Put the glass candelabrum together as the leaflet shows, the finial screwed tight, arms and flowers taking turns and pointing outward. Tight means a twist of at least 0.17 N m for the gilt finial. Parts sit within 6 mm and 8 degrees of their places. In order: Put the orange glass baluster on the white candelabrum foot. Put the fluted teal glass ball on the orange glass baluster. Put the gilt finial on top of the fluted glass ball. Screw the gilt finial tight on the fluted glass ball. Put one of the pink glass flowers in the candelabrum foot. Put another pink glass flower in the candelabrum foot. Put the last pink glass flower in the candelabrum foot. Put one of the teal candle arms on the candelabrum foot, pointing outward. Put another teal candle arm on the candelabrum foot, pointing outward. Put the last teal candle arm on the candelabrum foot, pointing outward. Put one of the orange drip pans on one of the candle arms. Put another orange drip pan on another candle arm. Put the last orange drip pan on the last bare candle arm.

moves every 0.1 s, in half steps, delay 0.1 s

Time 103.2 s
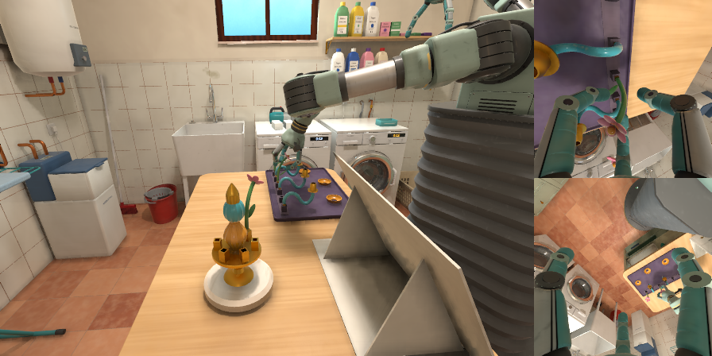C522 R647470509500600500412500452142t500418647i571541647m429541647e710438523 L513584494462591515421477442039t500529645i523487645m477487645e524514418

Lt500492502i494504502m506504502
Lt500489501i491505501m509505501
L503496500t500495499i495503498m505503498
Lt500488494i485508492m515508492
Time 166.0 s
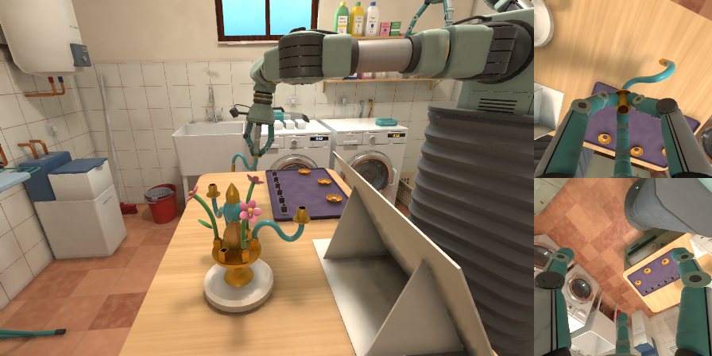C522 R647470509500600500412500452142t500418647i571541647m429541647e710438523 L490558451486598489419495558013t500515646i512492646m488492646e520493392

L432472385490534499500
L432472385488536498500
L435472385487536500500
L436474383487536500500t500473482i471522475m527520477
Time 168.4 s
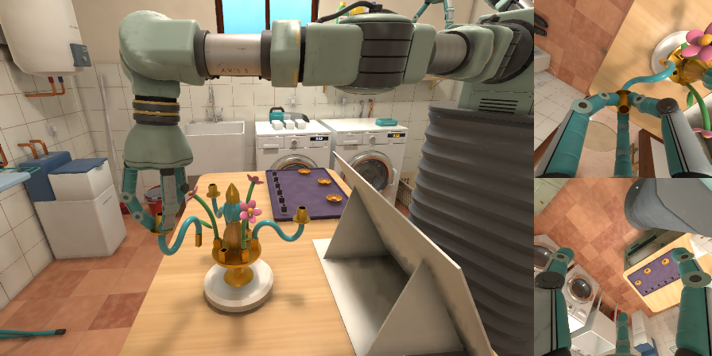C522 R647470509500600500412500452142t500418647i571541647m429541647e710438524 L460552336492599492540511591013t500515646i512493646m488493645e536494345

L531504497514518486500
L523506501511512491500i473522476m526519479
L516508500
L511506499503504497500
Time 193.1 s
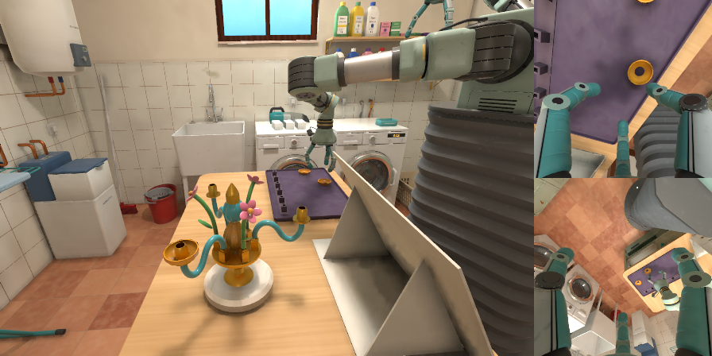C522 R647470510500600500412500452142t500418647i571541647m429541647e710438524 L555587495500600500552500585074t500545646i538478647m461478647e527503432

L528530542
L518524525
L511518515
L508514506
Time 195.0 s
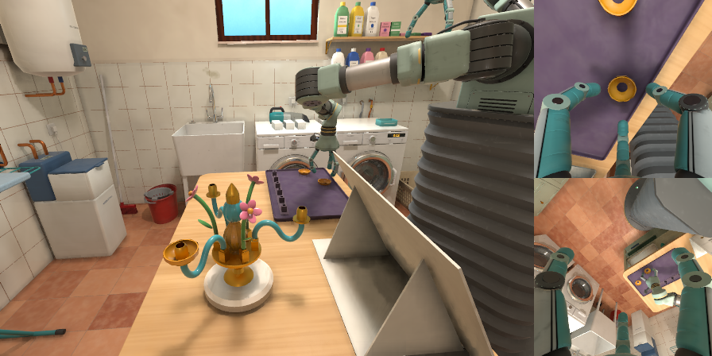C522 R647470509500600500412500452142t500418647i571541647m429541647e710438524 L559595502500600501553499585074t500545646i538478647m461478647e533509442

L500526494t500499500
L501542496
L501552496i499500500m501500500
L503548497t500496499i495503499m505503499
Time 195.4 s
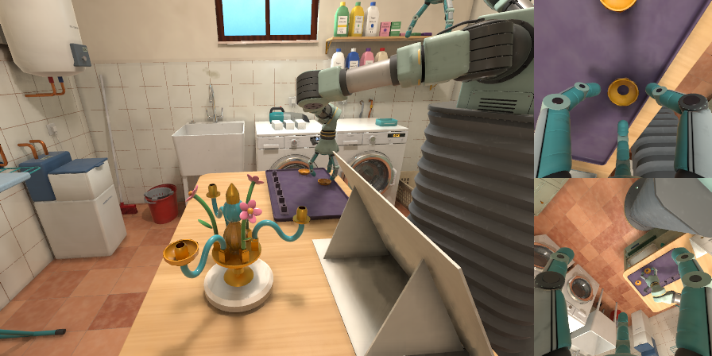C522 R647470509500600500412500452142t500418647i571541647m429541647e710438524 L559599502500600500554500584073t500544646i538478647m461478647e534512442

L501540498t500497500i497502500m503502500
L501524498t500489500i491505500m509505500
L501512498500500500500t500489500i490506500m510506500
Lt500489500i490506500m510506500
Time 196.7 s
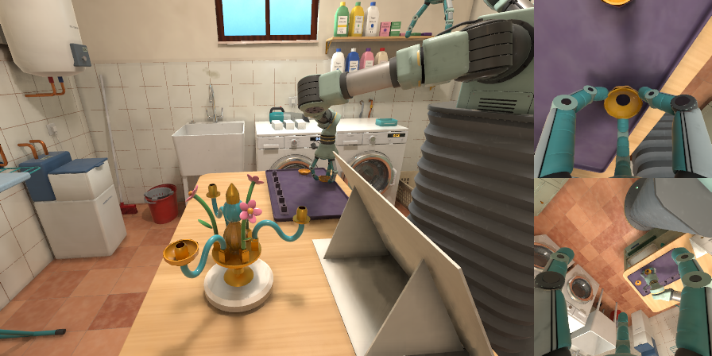C522 R647470509500600500412500452142t500418647i571541647m429541647e710438524 L559602502500600500554500584050t500533646i528484646m471483646e534514442

hold
L501496498
hold
hold
L499482492
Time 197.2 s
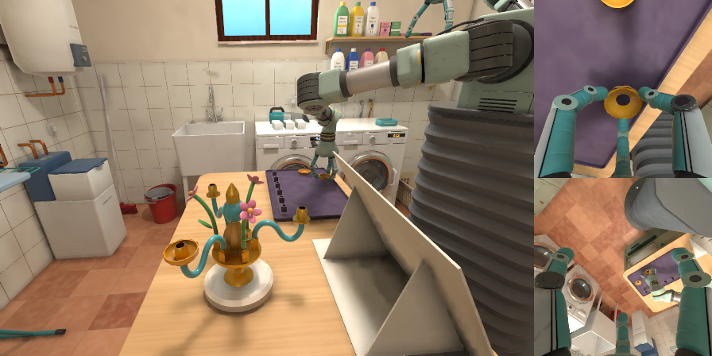C522 R647470509500600500412500452142t500418647i571541647m429541647e710438524 L559601502500600500554500584050t500533646i528484646m471483646e534513442

L494468482500502500500
L484450457
L473442433498504499500
L464436409498506499500
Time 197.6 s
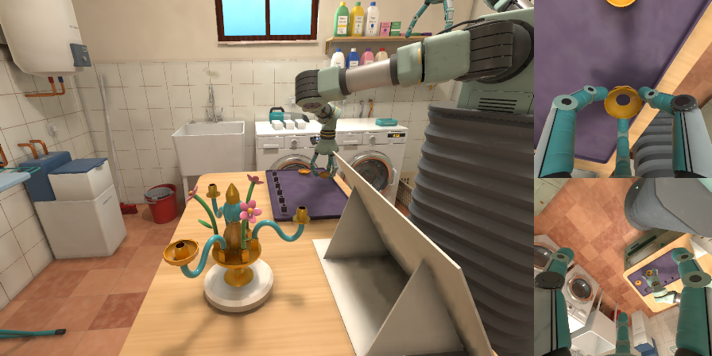C522 R647470510500600500412500452142t500418647i571541647m429541647e710438524 L558597500500600500555500584050t500533646i528484646m471483646e532510440

L457436396500508497500
L454438385500508497500
L453440382498508499500
L455440380498508499500
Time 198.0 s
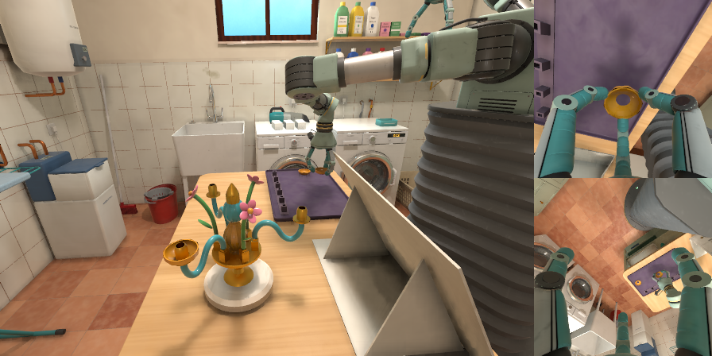C522 R647470509500600500412500452142t500418647i571541647m429541647e710438524 L551586483501600500558500581050t500533646i528484646m471483646e524503423

L455442380498510499500
L455442380498510499500
L455444380498508499500
L456444379498508499500
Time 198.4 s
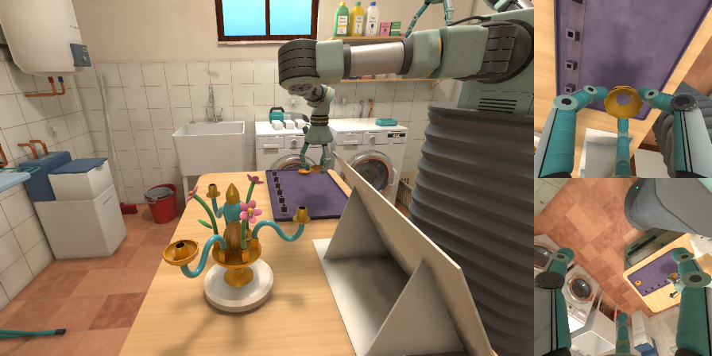C522 R647470509500600500412500452142t500418647i571541647m429541647e710438524 L543577464501600500562499578050t500533646i528484646m471483646e520496400

L456444379498508499500
L459446379498508499500t500490497i489507496m511508496
L460446377498508499500
L464448375497506500500
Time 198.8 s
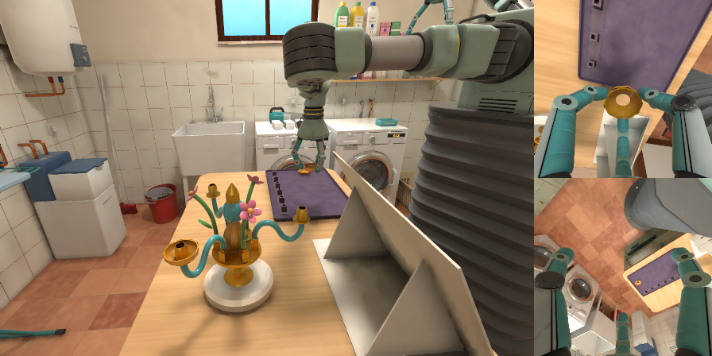C522 R647470509500600500412500452142t500418647i571541647m429541647e710438524 L534568443502600500566499575050t500533646i528484646m471484646e522493376

L467448375497506500500
L470450375499506502500
L471450373499506502500e570526384
L475452371499506502500
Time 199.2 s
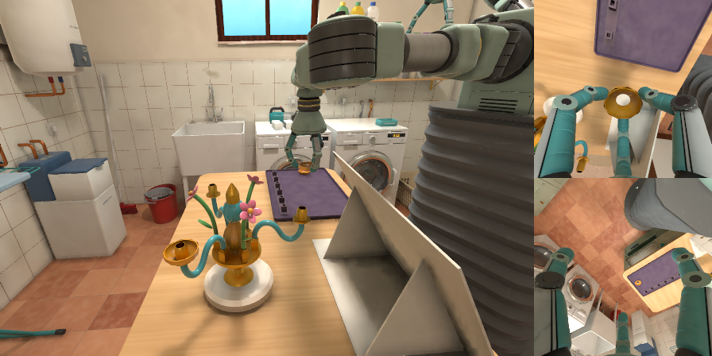C522 R647470509500600500412500452142t500418647i571541647m429541647e710438524 L528560422502600499569499573050t500533646i528484646m471484646e531494353

L478452371500506503500
L479454370
L481454368500504503500
L482456367500504503500e588488420
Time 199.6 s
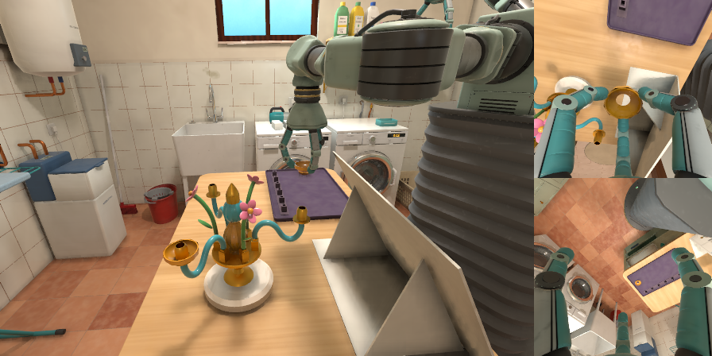C522 R647470509500600500412500452142t500418647i571541647m429541647e710438524 L523552401501600500571499570050t500533646i528484646m471484646e545498334

L485458369500506503500e586484429
L487462376e582484441
L489468389497504503500e567482455
L490476410
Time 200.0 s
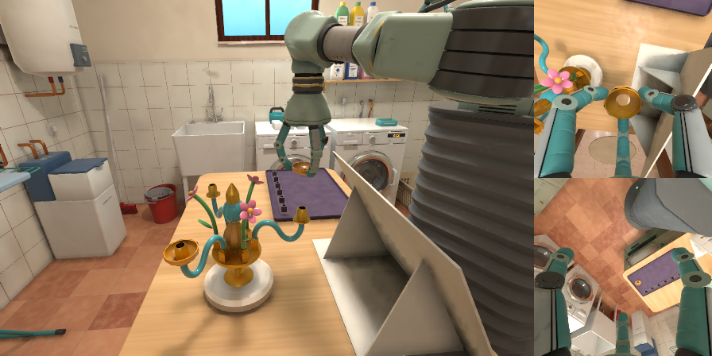C522 R647470509500600500412500452142t500418647i571541647m429541647e710439523 L520546379500600501573500568050t500533646i528484646m471484646e560496321

L494490430499502502500
L497498451
L499502467500502503500
L498506480i490507497m512507496
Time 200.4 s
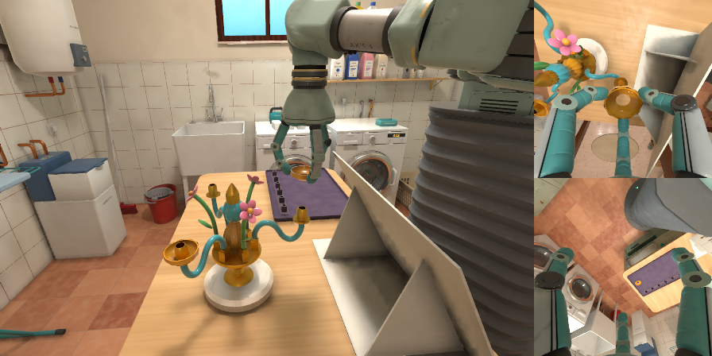C522 R647470509500600500412500452142t500418647i571541647m429541647e710438524 L518543366499600500574501568050t500533646i528484646m471484646e569493316

L502508488
hold
hold
L503498500
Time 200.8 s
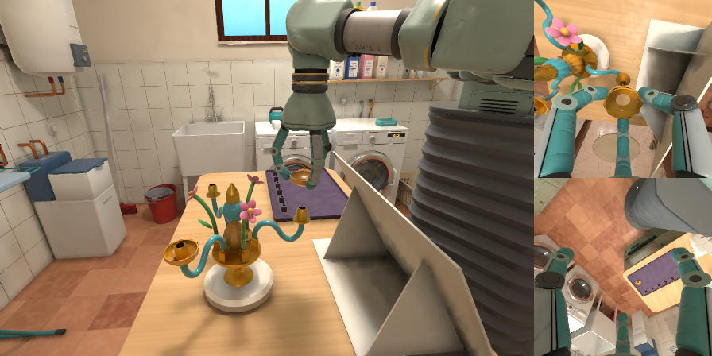C522 R647470509500600500412500452142t500418647i571541647m429541647e710438523 L518545363498600500574501567050t500533646i528484646m471484646e571494315

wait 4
L504496501
hold
hold
hold
L504498498
hold
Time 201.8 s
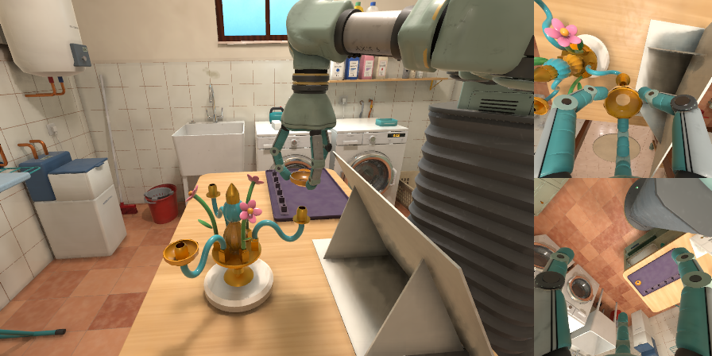C522 R647470509500600500412500452142t500418647i571541647m429541647e710438523 L518545363498600500574501567050t500533646i528484646m471484646e570494315

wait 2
L503512500
L503528500
L503544500e497526503
L503548500e497530503
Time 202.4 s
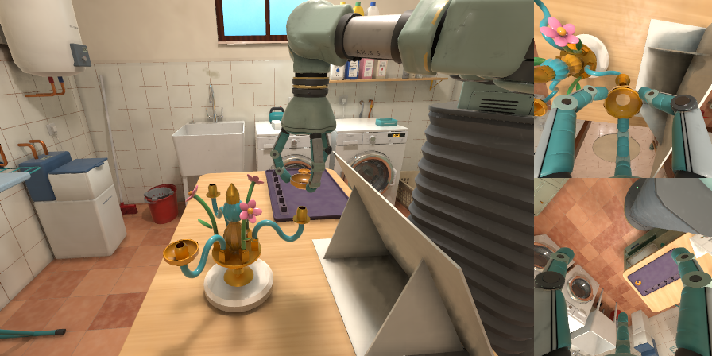C522 R647470509500600500412500452142t500418647i571541647m429541647e710438523 L518547363498600500574501567050t500533646i528484646m471484646e571494315

L503544500e502530501
L503538500
L503526500
L503522500
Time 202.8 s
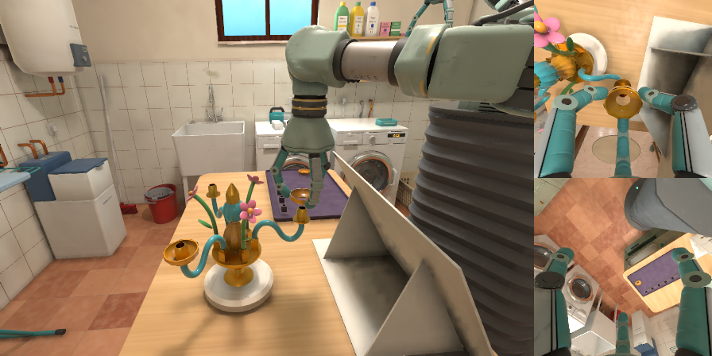C522 R647470509500600500412500452142t500418647i571541647m429541647e710438524 L518555363498600500574501567050t500533646i528484646m471484646e571499315

L503518500
L501514498
L501512498
L501512498
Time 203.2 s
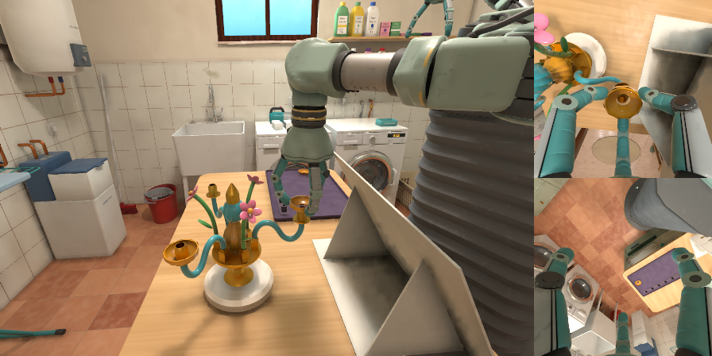C522 R647470509500600500412500452142t500418647i571541647m429541647e710438524 L518559364498600500574501567050t500533646i528484646m471484646e571501315

L503514500
L504516498
L504516498
L503516500
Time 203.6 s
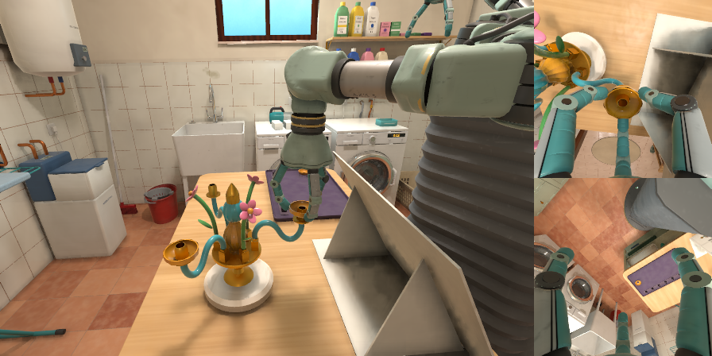C522 R647470509500600500412500452142t500418647i571541647m429541647e710438524 L518562363498600500574501567050t500533646i528484646m471484646e571502315

L503512500
Lt500490496i489507496m511508496e499514502
hold
hold
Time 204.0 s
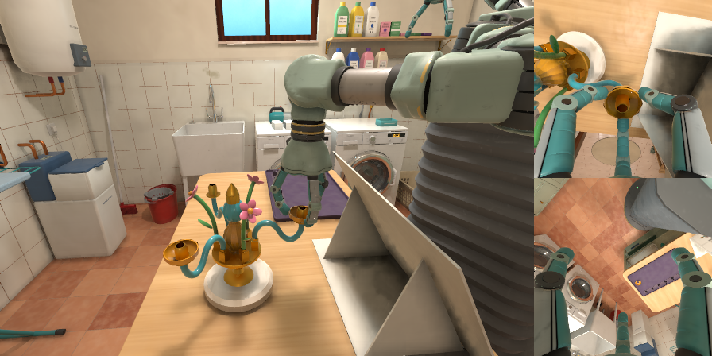C522 R647470509500600500412500452142t500418647i571541647m429541647e710438524 L518564363498600500574501567050t500533646i528484646m471484646e571503316

hold
hold
Lt500495499i495503499m506504499
Lt500500501i499500500m501500500
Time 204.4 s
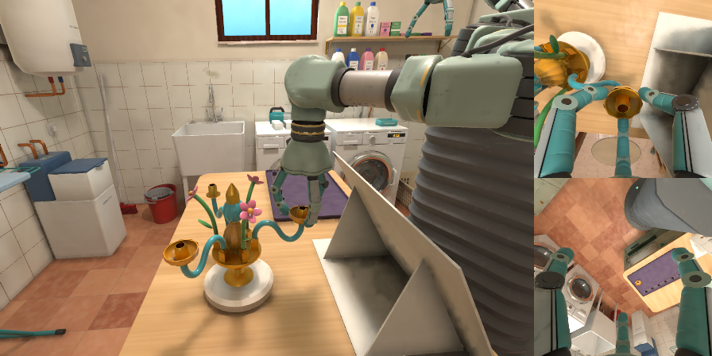C522 R647470509500600500412500452142t500418647i571541647m429541647e710438524 L518564363498600500574501567050t500533646i528484646m471484646e571504316

Lt500501500i501499500m499499500
Lt500502500i502499500m498499500
Lt500503500i503498500m497498500
Lt500505500i505497500m495497500
hold
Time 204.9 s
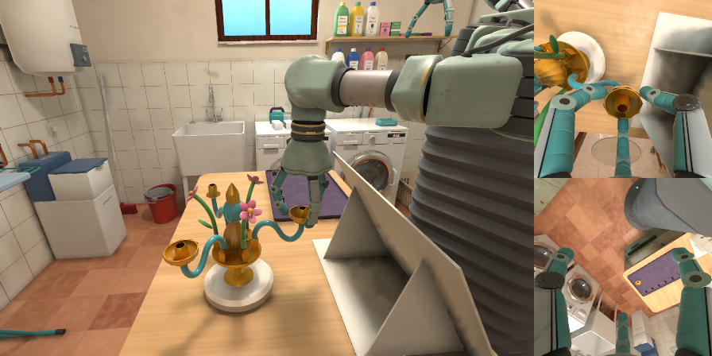C522 R647470509500600500412500452142t500418647i571541647m429541647e710438524 L518564363498600500574501567056t500536646i531483646m469482647e571504316

Lt500503500i503498500
hold
hold
L503488500t500502500i502499500m499499500
L504472498
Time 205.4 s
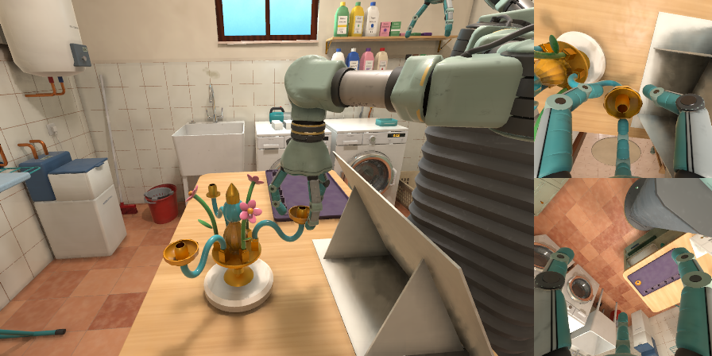C522 R647470509500600500412500452142t500418647i571541647m429541647e710438524 L518564363498600500574501567065t500540646i535480646m465480647e571504316

L503456503t500502500i502499500m498499500
L505444510501500498500
L507446529
L509458557e458488522
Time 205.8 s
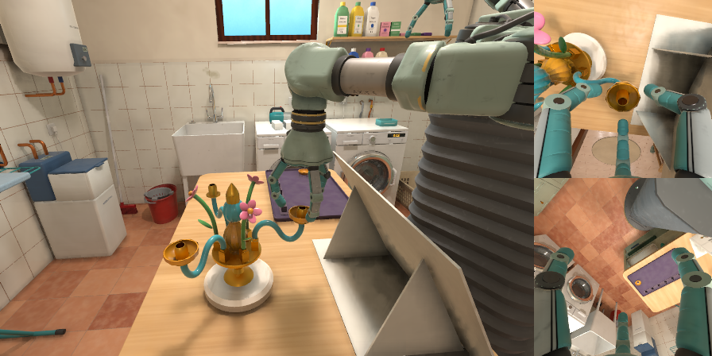C522 R647470509500600500412500452142t500418647i571541647m429541647e710438524 L518559364498600501574501567069t500542646i537479646m463479647e571501315

L510476587500498497500e438504536
L511490614501498496500
L514498629t500501500i501499500
L516504636503500497500e405506572
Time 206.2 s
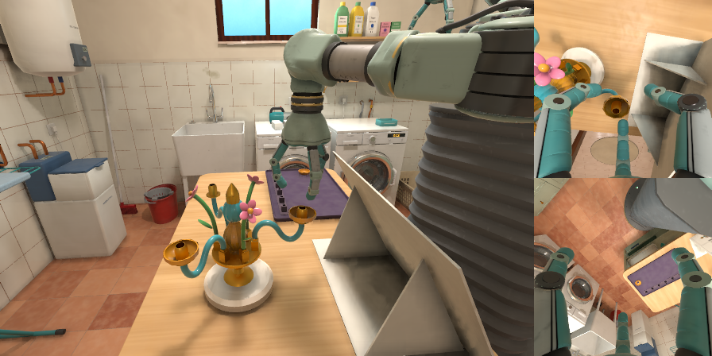C522 R647470509500600500412500452142t500418647i571541647m429541647e710438524 L519554376499600501574500568069t500542646i537479646m463479647e562500320

L517508638e405506582
L520510637503500497500e405502590
L520510637m499499500e407490597
L521512636
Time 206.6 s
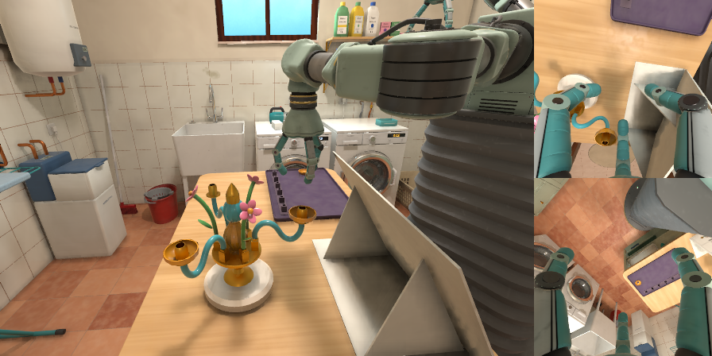C522 R647470509500600500412500452142t500418647i571541647m429541647e710438524 L521556400501600501574498568070t500543646i538478646m463479647e546501333

L521514636
L521516636
L523518637504500498500t500501500
L523518637
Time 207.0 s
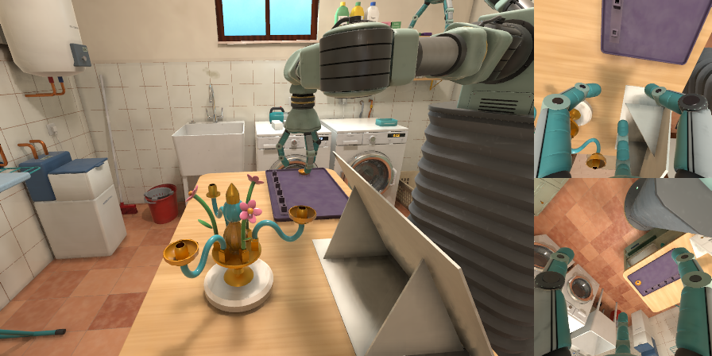C522 R647470509500600500412500452142t500418647i571541647m429541647e710438524 L524558423502600501574498568071t500543646i538478646m462478646e531495352

L524518636
L524518636
L524518636i501500500m499500500e470478650
L524520636e480484651
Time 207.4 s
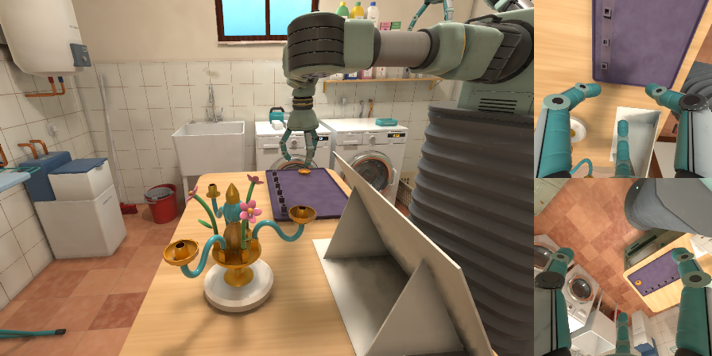C522 R647470509500600500412500452142t500418647i571541647m429541647e710438524 L528562446503600502573496568072t500544646i538478646m462478646e522489376

L526520637503500500500e491490653
L526520637
L524520636t500501500i501499500
L524518636503500500500
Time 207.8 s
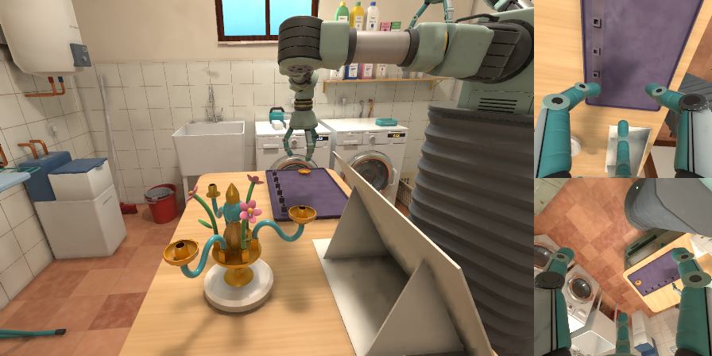C522 R647470509500600500412500452142t500418647i571541647m429541647e710438523 L531566469503600503573496568072t500544646i538478646m461478646e520487401

L525520634
L525522634
L525522634503500500500
L525524634
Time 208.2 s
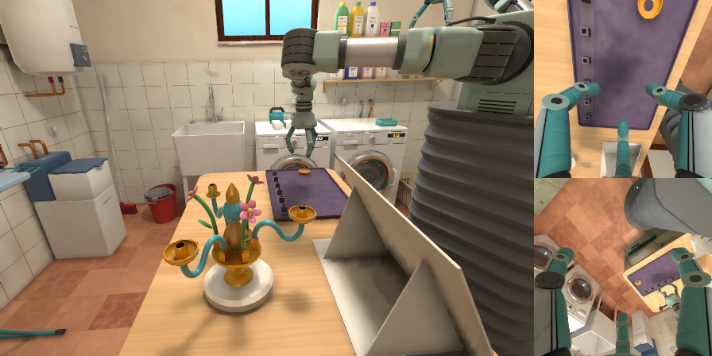C522 R647470509500600500412500452142t500418647i571541647m429541647e710438523 L535570493504600503573495568073t500545646i539478646m461478646e523489424

L524524633503502500500
L525526631
L521528620503500500500
L521530605503500500500
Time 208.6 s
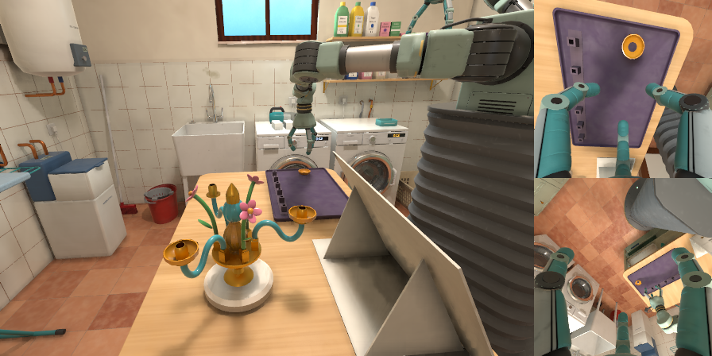C522 R647470509500600500412500452142t500418647i571541647m429541647e710438523 L538575515505600503574494567074t500545646i539478646m461478646e533494445

L515530578
L511530552
L506522526
hold
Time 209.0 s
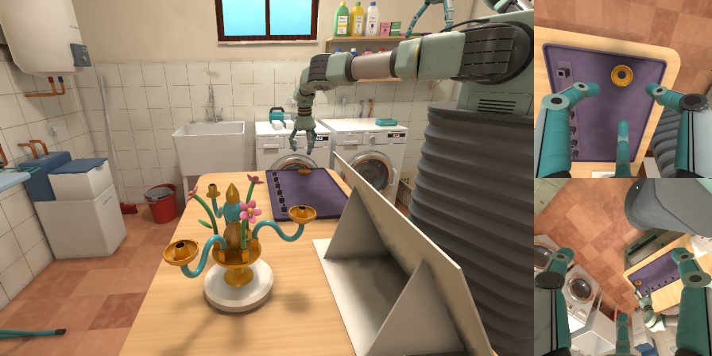C522 R647470510500600500412500452142t500418647i571541647m429541647e710438523 L541580531505600504574494567074t500545646i539478646m461478646e545501461

L502502501
hold
hold
hold
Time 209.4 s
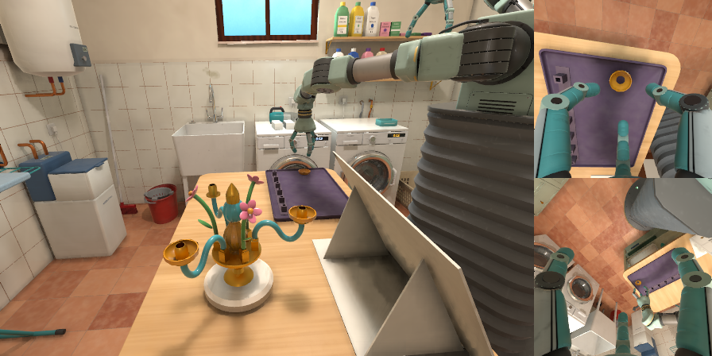C522 R647470509500600500412500452142t500418647i571541647m429541647e710438523 L541582533505600505574493567074t500545646i539478646m461478646e547503462

hold
hold
L500496494
L501496493
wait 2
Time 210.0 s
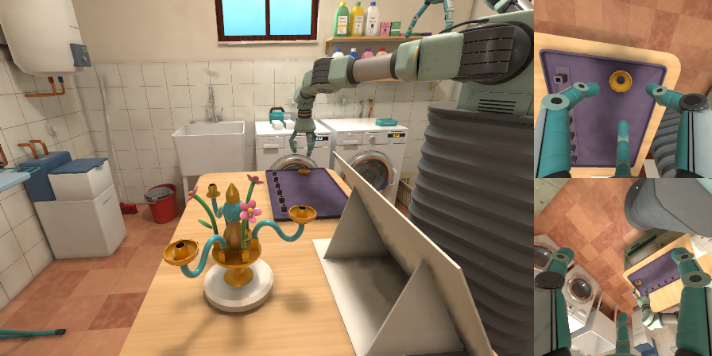C522 R647470509500600500412500452142t500418647i571541647m429541647e710438523 L541582533505600505574493567074t500545646i539478646m461478646e547503462

hold
L501498496
R503508497 L501506496
R503524497e496526507 L501522496e511530509
R501542498e495544509 L503542497e512546510
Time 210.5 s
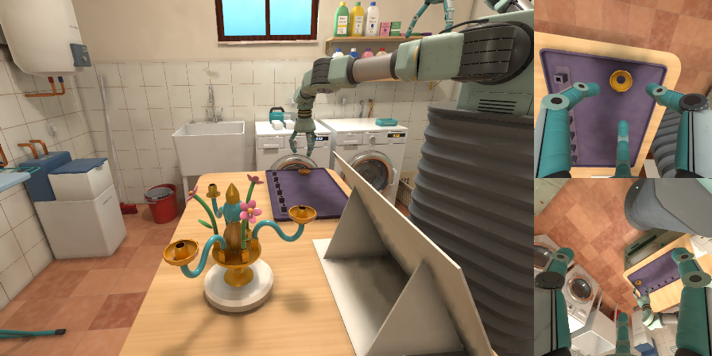C522 R647470509500600500412500452142t500418647i571541647m429541647e710438523 L541582532505600505574493567074t500545646i539478646m461478646e547503462

R500554497e495558506 L503554497e512560510
R500554497e496558502 L503554497e509562508
R501544496e497550497 L501542498e506554505
R501526496e498534493 L501524496e503538505
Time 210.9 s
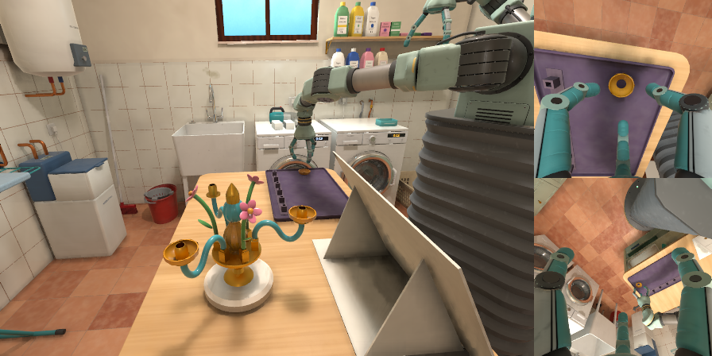C522 R647478510500600500412500452142t500418647i571541647m429541647e710447525 L541591533505600504574494567074t500545646i539478646m461478646e548511462

hold
hold
hold
hold
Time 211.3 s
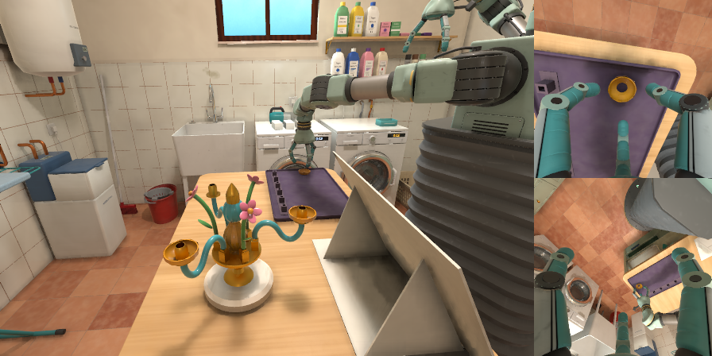C522 R647482509500600500412500452142t500418647i571541647m429541647e710451523 L541594533505600505574493567074t500545646i539478646m461478646e547515462

hold
hold
L502512494
L502526494t500499500i499501500m501501500
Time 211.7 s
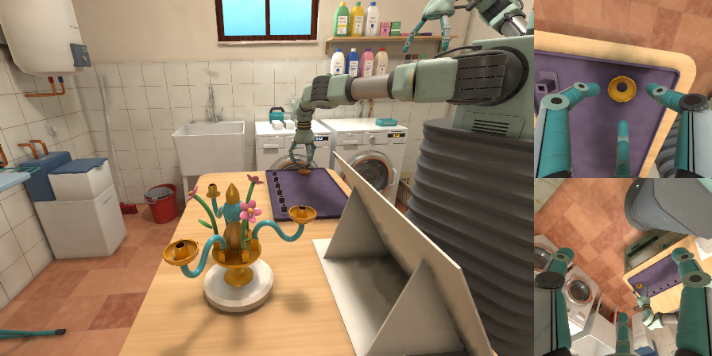C522 R647482509500600500412500452142t500418647i571541647m429541647e710451523 L541594533505600504574493567074t500545646i539478646m461478646e547515462

L502544494t500500501m500499500
L503552497i500500501m501500500
L504552498t500496500i495503500m505503500
L504542498500500500500t500496500i497501500m503502500
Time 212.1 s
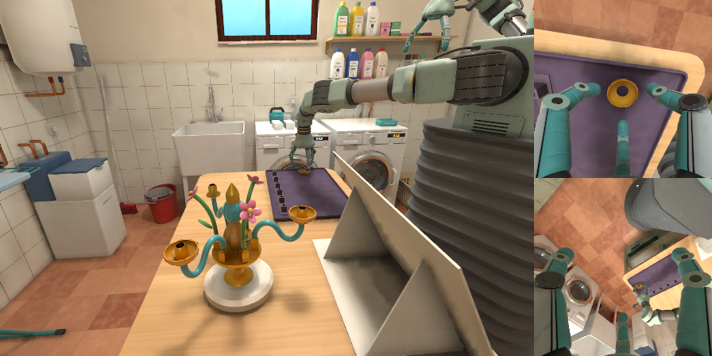C522 R647482509500600500412500452142t500418647i571541647m429541647e710451523 L541601532505600504574493567073t500545647i538478646m462478646e549519463

L504526498t500489500i491505500m509505500
Lt500488500i490506500m510506500
Lt500487500i490506500m510506500
Lt500499500i497502500m501500500
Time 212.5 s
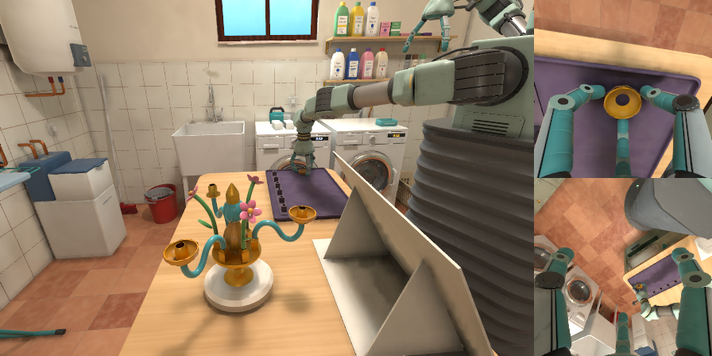C522 R647482510500600500412500452142t500418647i571541647m429541647e710451523 L541607533505600504574494567054t500534647i530482647m470483647e552523464

Lt500496498i495503498m506503498
Lt500491497i490506496m511507496
L501488496t500488495i486508494m514509494
L502474494t500488496i487507495
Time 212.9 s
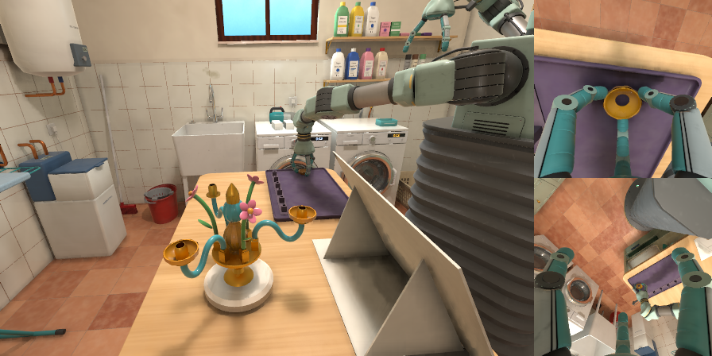C522 R647482509500600500412500452142t500418647i571541647m429541647e710451523 L541607533505600504574493567050t500533647i529484647m471483647e552523464

L500464494
L501462493t500489497
L501472496
hold
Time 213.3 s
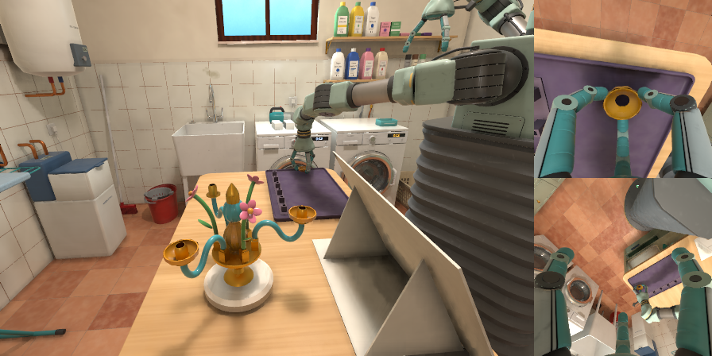C522 R647482509500600500412500452142t500418647i571541647m429541647e710451524 L541602532505600504574493567049t500532646i528484646m471483646e549520463

hold
hold
L499482489500498500500
L494468479500496500500
